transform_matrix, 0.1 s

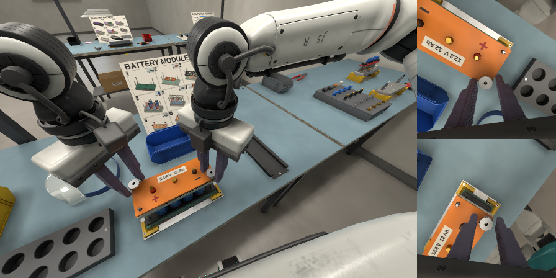R 325 -83 122, 0 0 -100, -81 -59 0, 34. L 348 106 120, 0 0 -100, -78 63 0, 33. Base. Camera 148 -23 425, 68 -20 -71, -28 -96 0
right matrix: 0.591 -0.807 0.001 0.325 -0.807 -0.591 0.000 -0.083 0.001 -0.001 -1.000 0.122; gripper: 0.034
left matrix: -0.629 -0.777 0.000 0.348 -0.777 0.629 -0.004 0.106 0.003 -0.002 -1.000 0.120; gripper: 0.033
base: 0.000 0.000 0.000

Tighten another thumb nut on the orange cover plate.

right matrix: 0.849 -0.529 0.001 0.325 -0.529 -0.849 0.001 -0.083 0.000 -0.002 -1.000 0.122; gripper: 0.013
left matrix: -0.293 -0.956 0.002 0.348 -0.956 0.293 -0.003 0.106 0.003 -0.003 -1.000 0.121; gripper: 0.012
